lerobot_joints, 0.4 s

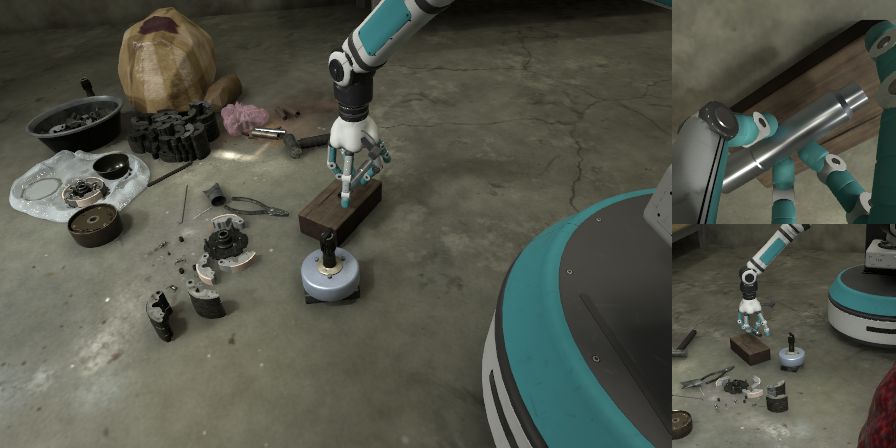R joints 57 71 62 0 47 -20, 421 -564 115, 0 0 -100, 79 -61 0, 24, tips 0 -22 146, 89 -29 145, 12 15 147, -12 15 146, -94 -30 144. Torso joints 70. Camera 513 219 686, -4 -74 -67, -99 10 -5
{"j1.pos": 57.4, "j2.pos": 71.1, "j3.pos": 61.8, "j4.pos": 0.1, "j5.pos": 46.9, "j6.pos": -19.9, "grip.pos": 15, "thumb_x.pos": 0.0, "thumb_y.pos": -21.9, "thumb_z.pos": 146.4, "index_x.pos": 88.8, "index_y.pos": -29.0, "index_z.pos": 144.7, "middle_x.pos": 11.8, "middle_y.pos": 15.1, "middle_z.pos": 146.8, "ring_x.pos": -11.7, "ring_y.pos": 15.4, "ring_z.pos": 146.0, "little_x.pos": -93.7, "little_y.pos": -30.5, "little_z.pos": 143.6, "t1.pos": 70.2}

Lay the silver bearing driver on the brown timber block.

{"j1.pos": 55.7, "j2.pos": 75.1, "j3.pos": 55.1, "j4.pos": 0.1, "j5.pos": 49.4, "j6.pos": -16.7, "grip.pos": 6, "thumb_x.pos": 0.0, "thumb_y.pos": -7.6, "thumb_z.pos": 138.9, "index_x.pos": 89.0, "index_y.pos": -28.9, "index_z.pos": 144.7, "middle_x.pos": 11.2, "middle_y.pos": 3.4, "middle_z.pos": 141.8, "ring_x.pos": -13.2, "ring_y.pos": 6.4, "ring_z.pos": 142.7, "little_x.pos": -94.3, "little_y.pos": -30.6, "little_z.pos": 143.2, "t1.pos": 70.2}
